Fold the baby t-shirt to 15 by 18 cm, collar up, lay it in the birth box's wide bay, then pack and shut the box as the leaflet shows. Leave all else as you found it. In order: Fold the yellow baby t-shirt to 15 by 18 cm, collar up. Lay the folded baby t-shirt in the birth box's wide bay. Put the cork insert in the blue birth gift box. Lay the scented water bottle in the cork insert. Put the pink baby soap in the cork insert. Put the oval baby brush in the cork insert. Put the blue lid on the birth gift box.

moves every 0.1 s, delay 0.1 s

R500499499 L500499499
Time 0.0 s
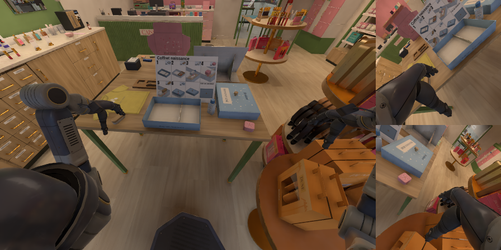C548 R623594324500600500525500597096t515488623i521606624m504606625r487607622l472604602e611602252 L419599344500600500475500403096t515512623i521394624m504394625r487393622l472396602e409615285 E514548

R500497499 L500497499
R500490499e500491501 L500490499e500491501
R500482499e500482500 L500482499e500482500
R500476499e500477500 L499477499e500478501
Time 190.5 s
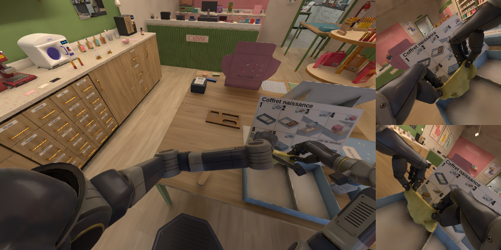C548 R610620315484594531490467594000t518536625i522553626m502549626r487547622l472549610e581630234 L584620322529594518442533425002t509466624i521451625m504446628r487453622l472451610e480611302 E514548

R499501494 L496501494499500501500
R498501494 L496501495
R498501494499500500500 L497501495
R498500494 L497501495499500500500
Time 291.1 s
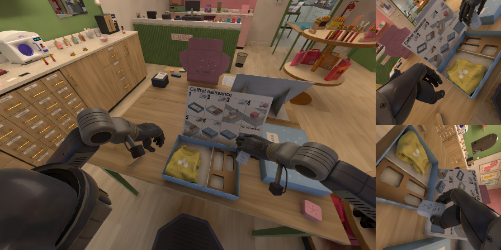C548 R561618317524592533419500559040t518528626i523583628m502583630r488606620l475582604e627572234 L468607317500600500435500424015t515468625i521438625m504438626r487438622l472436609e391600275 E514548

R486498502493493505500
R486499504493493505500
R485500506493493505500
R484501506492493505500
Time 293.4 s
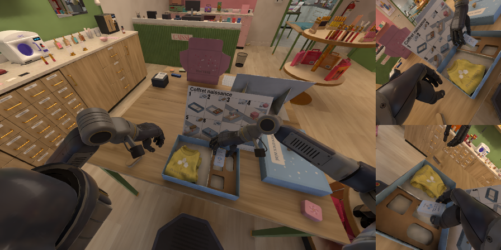C548 R539630323499600495404500527040t518528626i523583628m502583630r488606620l475582604e617579263 L468606317500600500435500424015t515468625i521438625m504438626r487438622l472436609e391600275 E514548

hold
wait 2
R500500498
R500502498
R500503498
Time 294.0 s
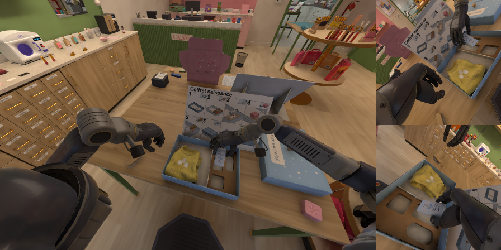C548 R540630323499600495404500527040t518528626i523583628m502583630r488606620l475582604e617579263 L468606317500600500435500424015t515468625i521438625m504438626r487438622l472436609e391600275 E514548

R501504498
R501505497
R501505497e500500499
R500505498e500499500
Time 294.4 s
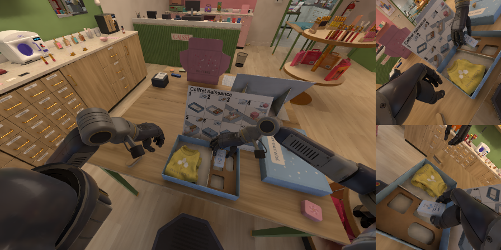C548 R540632323498600495404500528040t518528626i523583628m502583630r488606620l475582604e617580262 L468606317500600500435500424015t515468625i521438625m504438626r487438622l472436609e391600275 E514548

R500505499
R500505499
R500505499
R500505499
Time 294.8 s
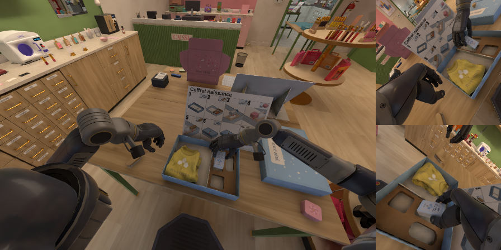C548 R540635323499600495404500527040t518528626i523583628m502583630r488606620l475582604e616581262 L468606317500600500435500424015t515468625i521438625m504438626r487438622l472436609e391600275 E514548

R500505499
R500505499
R500504499
R500504498
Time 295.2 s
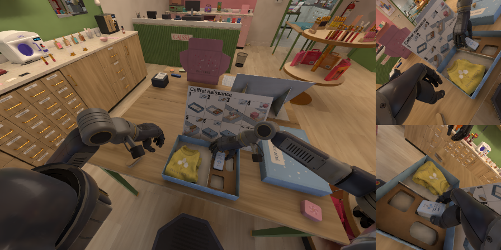C548 R540637323499600495404500527040t518528626i523583628m502583630r488606620l475582604e616583262 L468606317500600500435500424015t515468625i521438625m504438626r487438622l472436609e391600275 E514548

R500504499
R500504500
R500503501501500500500
R501503502
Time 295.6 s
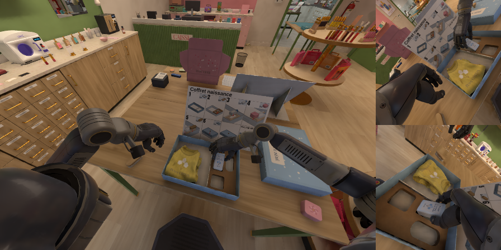C548 R540639323498600495404500527040t518528626i523583628m502583630r488606620l475582604e616584262 L468606317500600500435500424015t515468625i521438625m504438626r487438622l472436609e391600275 E514548

R501504503501500500500
R501504503
R501504501501500499500
R500504500
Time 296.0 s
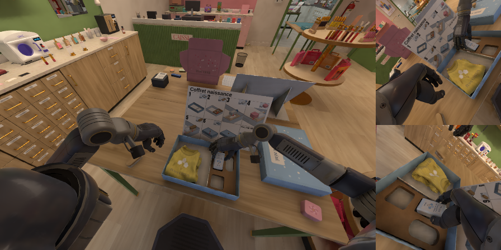C548 R541641324499600496404500527040t517528626i523583628m502583630r488606620l475582604e615585262 L468606317500600500435500424015t515468625i521438625m504438626r487438622l472436609e391600275 E514548

R500504499
R500503499
hold
hold
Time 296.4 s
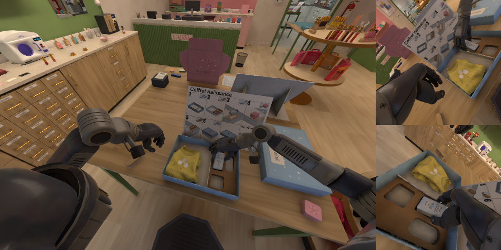C548 R541643325499600497404500527040t517528626i523583628m501583630r488606620l475582604e615586262 L468606317500600500435500424015t515468625i521438625m504438626r487438622l472436609e391600275 E514548

hold
R500500498
R501501498501500500500
R501502497
R500503497501500500500
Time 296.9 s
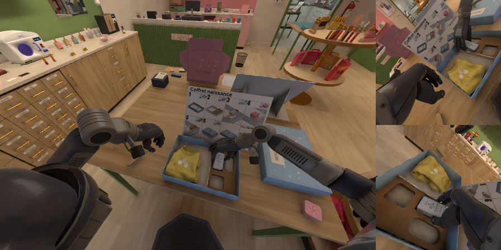C548 R541643324499600497404500527040t517528626i523583628m501583630r488606620l475582604e615586261 L468606317500600500435500424015t515468625i521438625m504438626r487438622l472436609e391600275 E514548

R499503497502500500500
R499503497e501499499
R500503497501500499500
R500503498501500499500
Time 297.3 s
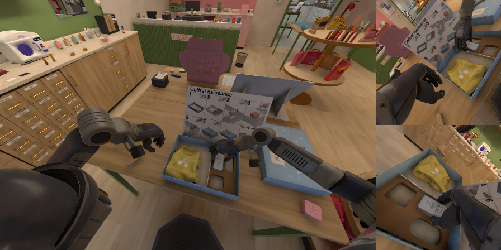C548 R541645324499600499404500527040t517528626i523583628m501583630r488606620l475582604e616586261 L468606317500600500435500424015t515468625i521438625m504438626r487438622l472436609e391600275 E514548

R499503498r500501500
R500499499m500497500
Rm500498500
Rr500501500
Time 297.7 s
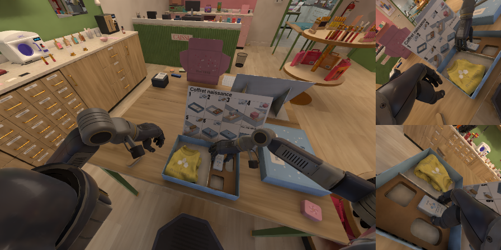C548 R541645324500600500404500527040t517528626i523583628m501583630r487607620l475582604e616586261 L468606317500600500435500424015t515468625i521438625m504438626r487438622l472436609e391600275 E514548

hold
Rr500501500
Rr500501500
Rt499494500i500504500m500505500
Rt500494500i500506500r500501500
Rt500493500m500506501r500501500
Rt500493499i500506499m500506500r500501500
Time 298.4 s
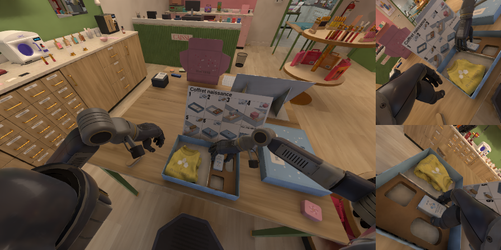C548 R541645324500600500404500527048t517523626i523586628m502585630r487609620l475582604e616586261 L468606317500600500435500424015t515468625i521438625m504438626r487438622l472436609e391600275 E514548

Rt499493499m499506500r500501500
Rr500501500
Rt499498500m499505500r500501500
Ri501499500r500502500
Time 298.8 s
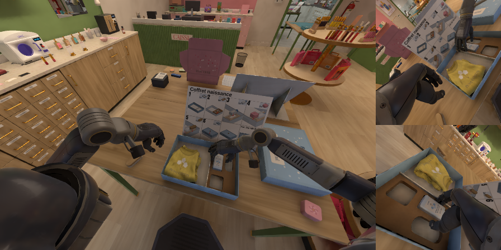C548 R541645324500600500404500528059t516516625i523590627m501588630r487611620l475582604e616586261 L468606317500600500435500424015t515468625i521438625m504438626r487438622l472436609e391600275 E514548

Ri501498501
Rr500502500
hold
Rm500504500
Ri499501500m500503500
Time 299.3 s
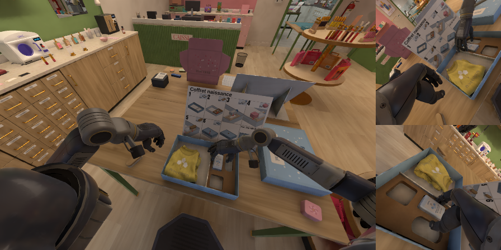C548 R541645324500600500404500528057t516516625i523588628m501588630r487614620l475582604e616586261 L468606317500600500435500424015t515468625i521438625m504438626r487438622l472436609e391600275 E514548

E497500
Ri500502499m500503499 E479501
E449501
Ri500501500 E416502
Ri500499500m500503500 E392503
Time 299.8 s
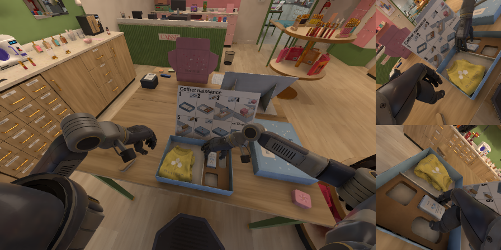C548 R523645330500600500401500510058t516516625i523589628m501588629r487614620l475582604e608586281 L453606310500600500449500414015t515468625i521438625m504438626r487438622l472436609e384600255 E504548

Rm500501501 E385503
Rm500500501 E395503
Rm500499501 E423502
Rm500500501
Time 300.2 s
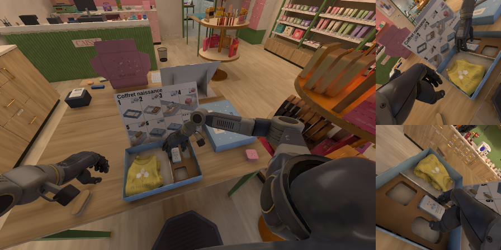C549 R477644330500600500406500465057t515516625i523588628m501587630r487614620l475582604e575586324 L422606282500600500493500400015t515468625i521438625m504438626r487438622l472436609e385600202 E478549

hold
Rm500502500
Rm500503499
hold
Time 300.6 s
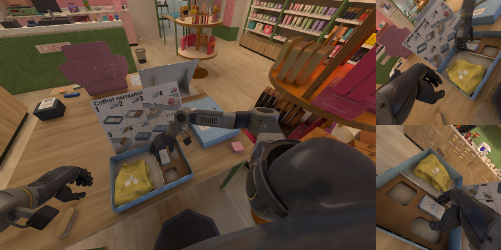C549 R470644329500600500409500459057t515516625i523588628m501588629r487614620l475582604e568586329 L419606277500600500499500400015t515468625i521438625m504438626r487438622l472436609e387600195 E474549

hold
Rm500503499
R501497499m500503500
R501490499m500504500
R502484499m500501501
R504483499t500502500i499502499m501501499
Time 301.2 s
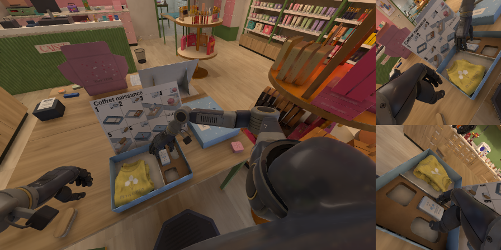C549 R471641329500600500409500459059t515516625i523588628m501591629r487614620l475582604e569584329 L419606277500600500499500400015t515468625i521438625m504438626r487438622l472436609e387600195 E474549

R505483499t500503499m502502499
R505483499t500504499i498502499
R504486498i499502499m502502499
R503493499t500502500i499502499m501502499
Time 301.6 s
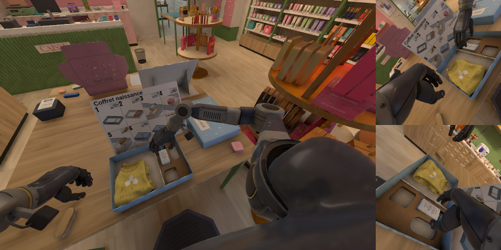C549 R472634328500600500409500459057t516520624i521590626m503593628r487614620l475582604e571581329 L419606277500600500499500400015t515468625i521438625m504438626r487438622l472436609e387600195 E474549

Ri500502499m501502499e500496501
Rm500501499
hold
R503497499t499482500i503498500m502496498r500457499l502467487
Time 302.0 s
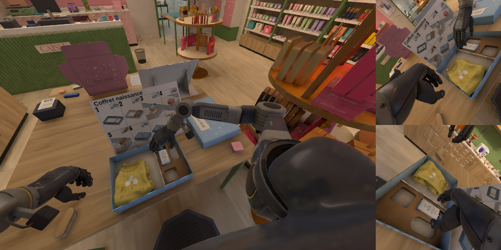C549 R473634328500600500409500459057t516521624i521592625m504594627r487614620l475582604e571580329 L419606277500600500499500400015t515468625i521438625m504438626r487438622l472436609e387600195 E474549

R509491498501501500500r502428470l503457460
R518483497501502500500i502499500r503436448l503466460
R527477496500503501500l501491473
R534478496500504501500t500499500l501499491e532490483
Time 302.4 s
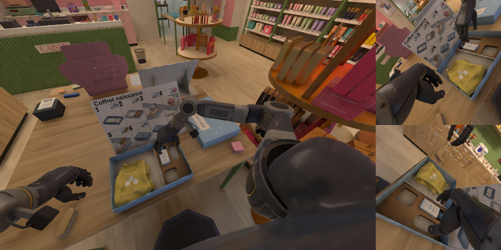C549 R480627328499600501408500462072t515503625i524590625m506590625r490540575l478539564e579578326 L419606277500600500499500400015t515468625i521438625m504438626r487438622l472436609e387600195 E474549

R536488498500504500500r501499493l501500496e532493480
R538497500500503499500r500501495e531498476
R540500503500503499500e531501472
R542500505500504500500r500501499e530501469
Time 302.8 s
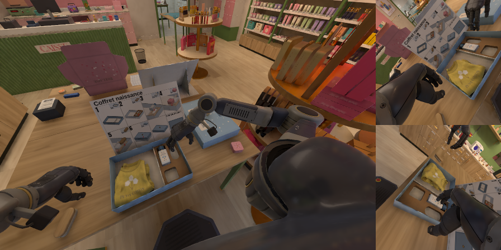C549 R497624328500600501406500467072t515503625i524590625m506590625r490540567l479539560e593576315 L419606277500600500499500400015t515468625i521438625m504438626r487438622l472436609e387600195 E474549

R543501506499504500500r500500499e527502468
R543501507499504499500e523502468
R543501508500504499500e520501468
R543501508500503500500e518500469
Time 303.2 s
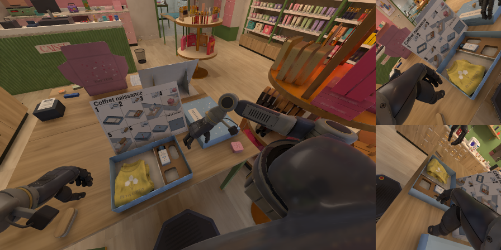C549 R515625331500600501404500473072t515503625i524590625m506590625r490540566l479539560e604578300 L419606277500600500499500400015t515468625i521438625m504438626r487438622l472436609e387600195 E474549

R543500507500503500500e516499470
R543499507500503499500e513498472
R542500507500503499500e510498475
R541502507500503500500e508499478
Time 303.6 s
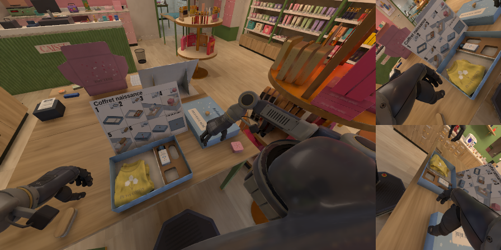C549 R534625335499600501403500477072t515503625i524590625m506590625r490540566l479539560e610577287 L419606277500600500499500400015t515468625i521438625m504438626r487438622l472436609e387600195 E474549

R541506507e506501480
R540509507500502499500e504502483
R540513507500502499500e503503486
R537514508500502499500e501504490
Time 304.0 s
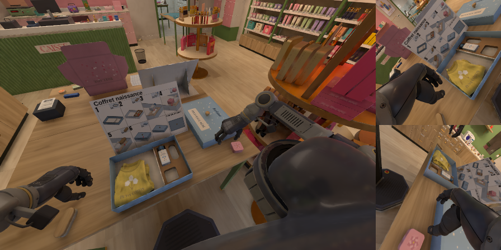C549 R552629338499600501402500481072t515503625i524590625m506590625r490540566l479539560e612578279 L419606277500600500499500400015t515468625i521438625m504438626r487438622l472436609e387600195 E474549

R532514507500502500500e500503494
R526513506
R519510504500501499500
R512505502
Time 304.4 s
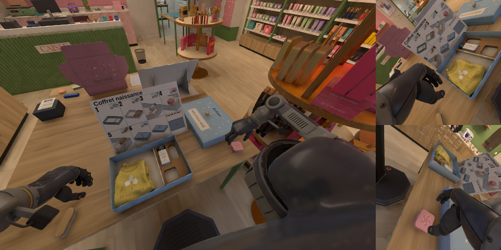C549 R564635341499600501401499483072t515503625i524590625m506590625r490540566l479539560e612580277 L418606277500600500499500400015t515468625i521438625m504438626r487438622l472436609e387600195 E474549

R505502500
R501500499
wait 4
R499499499
hold
hold
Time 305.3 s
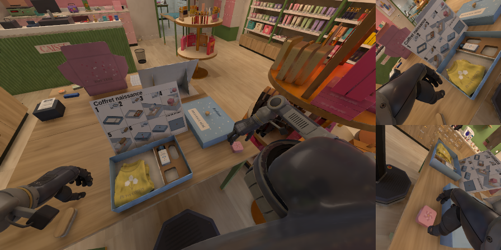C549 R565635341500600501401500483072t515503625i524590625m506590625r490540566l479539560e612580277 L419606277500600500499500400015t515468625i521438625m504438626r487438622l472436609e387600195 E474549

R500502499
R500506499
R500510498
R501513498500499500500
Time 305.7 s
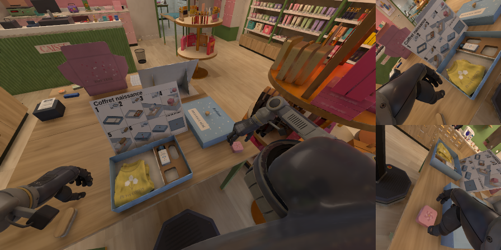C549 R565638341500600501401500483072t515503625i524590625m506590625r490540566l479539560e612581277 L419606277500600500499500400015t515468625i521438625m504438626r487438622l472436609e387600195 E474549

R501514498
R500513499
R500512500e499503503
R501510501
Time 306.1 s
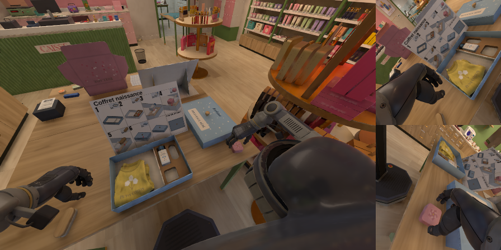C549 R565644341500600500402500482072t515503625i524590625m506590625r490540566l479539560e611584277 L419606277500600500499500400015t515468625i521438625m504438626r487438622l472436609e387600195 E474549

R501507500500500500500
R500505499
hold
hold
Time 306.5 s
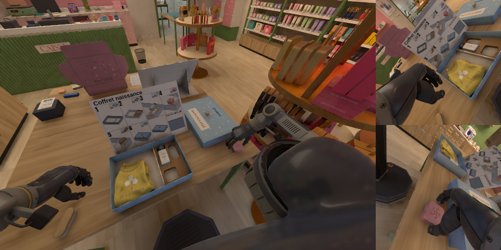C549 R566646342500600500402500482072t515503625i524590625m506590625r490540566l479539560e611584277 L419606277500600500499500400015t515468625i521438625m504438626r487438622l472436609e386599195 E474549

R500500499
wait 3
Rt500504500i500495500m500495500
hold
Ri500495500m500495500
Rt500503500i500495500m500495500
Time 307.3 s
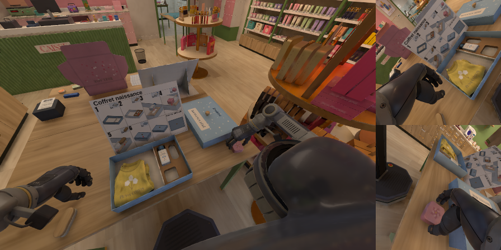C549 R566646341500600500402500482065t515507625i524586625m506586625r490540566l479539560e611585277 L419606277500600500499500400015t515468625i521438625m504438626r487438622l472436609e386599195 E474549

Rt500504500i500495500m500495500
R500499499i500495500m500495500
Rt500504500i500495500m500495500
Rt500504500i500495500m500495500
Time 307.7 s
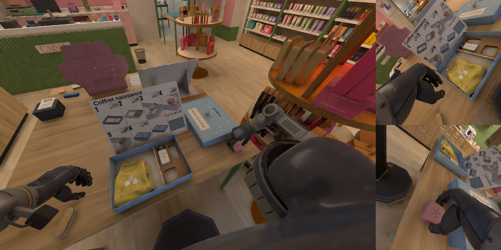C549 R566646341500600500402500482056t515510625i524580625m506580625r490540566l479539560e610585277 L419606277500600500499500400015t515468625i521438625m504438626r487438622l472436609e386599195 E474549

Rt500499500i500499500m500495500
Rt501507499i499497499m500497499l500500499
Rt501515498i499494499m500495498r500500497l500500497
Rt501523497i499491499m500493498l501500497
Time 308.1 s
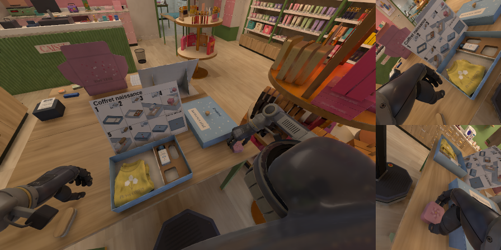C549 R566646341500600500402500482052t515511624i523578625m506578625r490540565l479539559e611585277 L419606277500600500499500400015t515468625i521438625m504438626r487438622l472436609e386599195 E474549

Rt501520498m500491498r500500497
Rt501521497i499488498m500489497r500500497l501501497
Rm500488497
Rr500500497l500500498
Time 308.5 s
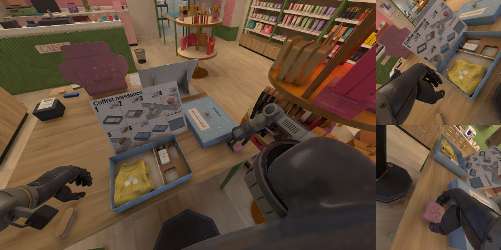C549 R566646341500600500402500482051t515512624i523578625m506577625r490540561l479540555e611585277 L419606277500600500499500400015t515468625i521438625m504438626r487438622l472436609e386599195 E474549

Rt501521497r500500497l500500498
hold
Rm500489498r500501498l500501498
R499495498
R499487497
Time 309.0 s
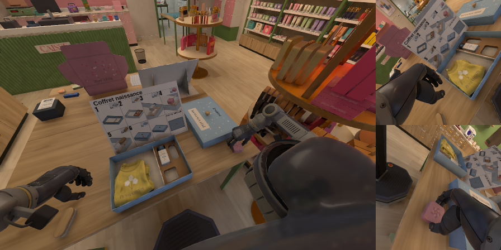C549 R565646341500600500402500482051t515512624i524578625m506577625r491540558l479540553e611584277 L419606277500600500499500400015t515468625i521438625m504438626r487438622l472436609e386599195 E474549

R497478495r499501499l500501499
R493473494e504487499
R487473493500499500500e504486500
R480476491500498500500r500501499e502490502
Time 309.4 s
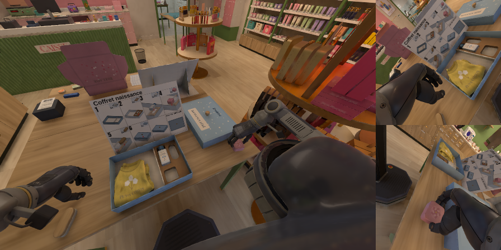C549 R563637340500600501402500482051t515512624i524578625m506577626r490541557l478541552e612580276 L418606277500600500499500400015t515468625i521438625m504438626r487438622l472436609e386599195 E474549

R472479489499498500500e501494503
R467480487500497500500e500494506
R464483485500497500500e500495508
R462486484500497501500e499497511
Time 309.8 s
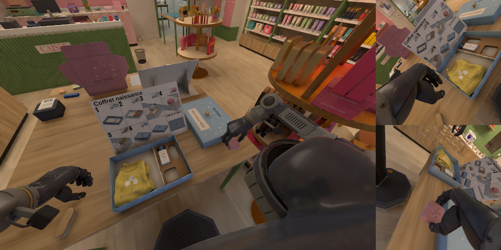C549 R551628335500600500402501478051t515512624i524578625m506577626r490542556l478542551e612577279 L419606277500600500499500400015t515468625i521438625m504438626r487438622l472436609e387600195 E474549

R463490484500496501500e497499513
R464494484500496500500e496500514
R465498483500497500500e495501515
R465499483500497501500e495502517
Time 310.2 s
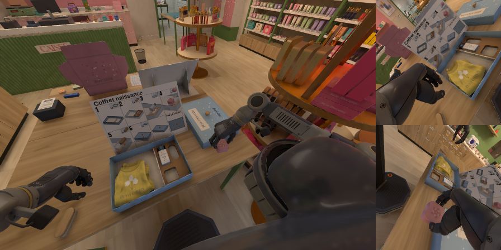C549 R534625328500600500404500473051t515512624i524578625m506577626r490542556l478542551e611577285 L419607277500600500499500400015t515468625i521438625m504438626r487438622l472436609e387600195 E474549

R465498484500497501500e493501520
R465496485500497500500e491500524
R464497485500498500500e489500526
R464499483500498501500e487501527
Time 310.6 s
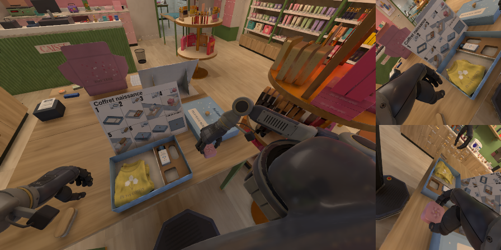C549 R519624322501600500405501469051t515512624i524578625m506577626r490542556l478542551e607577295 L419606277500600500499500400015t515468625i521438625m504438626r487438622l472436609e387600195 E474549

R465500482500497501500
R466500482500497500500
R465499483500497500500
R465499483500497501500e475499531
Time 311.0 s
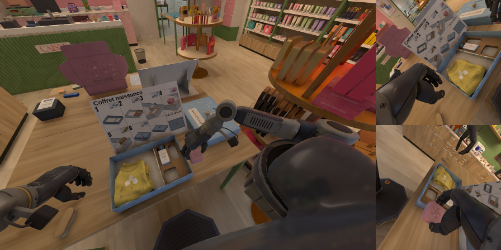C549 R503624314501600500406500465051t515512624i524578625m506577626r490542556l478542551e599577309 L419606277500600500499500400015t515468625i521438625m504438626r487438622l472436609e387599195 E474549

R465500483500498501500
R465502482501497501500
R465508483501497501500
R468516485500498500500e467507523
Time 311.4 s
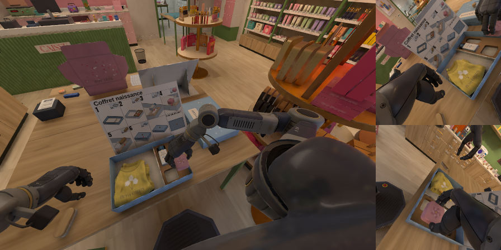C549 R487625307500600500408500461051t515512624i524578625m506577626r490542556l478542551e585578322 L419606277500600500499500400015t515468625i521438625m504438626r487438622l472436609e387600195 E474549

R478522489500498500500e476509513
R491523494e490512502
R499521498e499512497
R501518499e501509496
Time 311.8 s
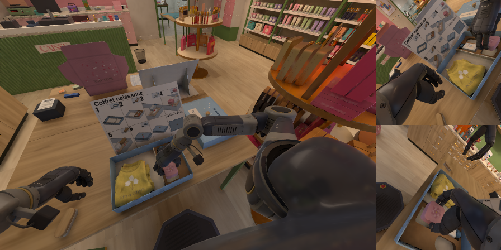C549 R479635303501600500409501459051t515512624i524578625m506577626r490542556l478542551e579583325 L419606277500600500499500400015t515468625i521438625m504438626r487438622l472436609e388600195 E474549

R501512500e501506497
Re501503499
Ri500489499m499489497r500501499
hold
